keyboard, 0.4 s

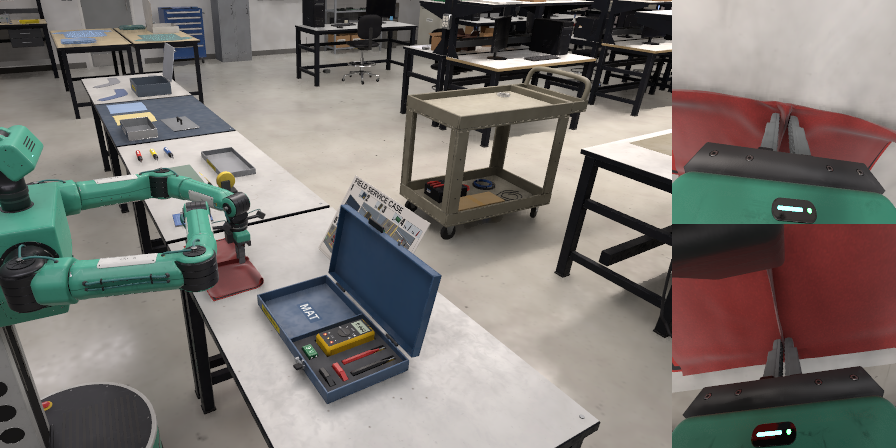R -432 928 1446, 0 100 1, 48 1 -87, 5. L -317 928 1508, 0 100 0, 48 0 -88, 15. Base. Camera 942, 1 46 89, 100 -2 0

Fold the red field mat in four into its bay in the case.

R> z4 L> x6
